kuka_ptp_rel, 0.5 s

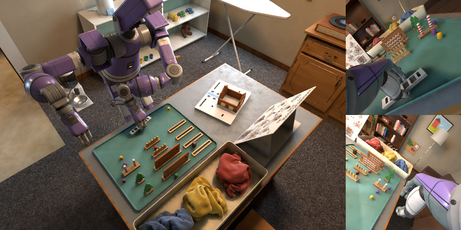R joints 106 93 -62 105 -90 68 -173, 464 -450 1054, 0 0 -100, 100 9 0, 32, tips 15 23 124, 21 70 126, 4 70 125, -13 71 122. L joints 98 -11 -97 97 37 -107 111, 388 -166 841, -1 4 -100, -99 -14 1, 19, tips 15 -29 124, 23 -65 125, 6 -63 125, -10 -41 59. Torso joints 400. Base. Camera 1111 -478 1816, -52 40 -76, 61 79 -1

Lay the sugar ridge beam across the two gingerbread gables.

R: PTP_REL {A1 -0.25, A2 -0.01, A3 -0.26, A4 0.08, A5 -0.14, A6 -0.34, A7 0.09}
L: PTP_REL {A1 7.30, A2 2.97, A3 5.69, A4 7.24, A5 6.88, A6 -3.81, A7 -2.46}
L: GRIP(4.9)
L: SET_middle({middle_x 0.4, middle_y -0.5, middle_z 0.9})
L: SET_ring({ring_x 0.0, ring_y -0.8, ring_z -1.6})
SET_torso({t1 2.0})
